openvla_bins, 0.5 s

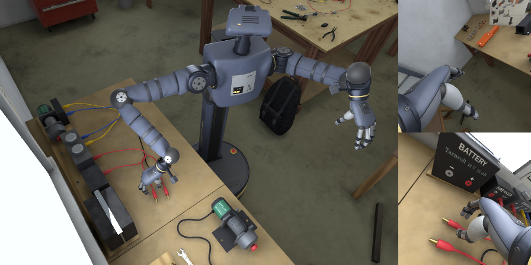R -217 263 1310, -3 65 76, -94 25 -25, 34, tips 15 22 125, 24 71 126, 7 71 125, -10 41 66, -21 39 60. L 538 5 1026, -5 61 79, -36 -75 56, 96, tips 15 12 123, 21 -106 124, 4 -106 125, -13 -107 122, -28 -104 102. Base. Camera 1248, 5 -61 -79

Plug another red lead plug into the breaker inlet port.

132 133 128 130 124 124 91 128 128 128 128 128 128 128 128 128 128 128 128 128 128 128 128 128 128 128 128 128 255 128 128 128 128 128 128 128 128 128 128 128 128 128 128 128 128 128 128
